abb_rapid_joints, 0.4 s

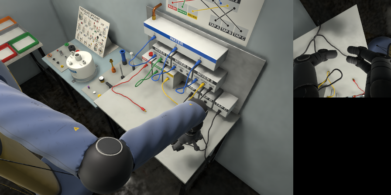R joints 89 73 -118 85 -58 6 -54, 652 -709 942, 3 9 -100, -92 39 0, 24, tips 0 -24 158, 15 23 160, -15 23 161. Torso joints 929. Base. Camera 254 -969 1961, 35 49 -80, 76 -64 -6
MoveAbsJ [88.8,73.2,-118.2,85.5,-57.5,6.1,-54.0], vmax, fine, tool0;
g_MoveTo 24.3;
Set_thumb [0.0,-24.1,158.3];
Set_index [15.2,22.6,160.2];
Set_middle [-15.2,22.8,160.5];
Set_torso [929.1];
Set_base [0.0,0.0,0.0];

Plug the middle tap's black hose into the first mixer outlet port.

MoveAbsJ [88.9,73.7,-118.3,86.1,-57.6,6.0,-55.5], vmax, fine, tool0;
g_MoveTo 24.5;
Set_thumb [0.0,-24.2,158.3];
Set_index [15.2,22.6,160.3];
Set_middle [-15.2,22.5,160.4];
Set_base [0.1,0.0,0.0];
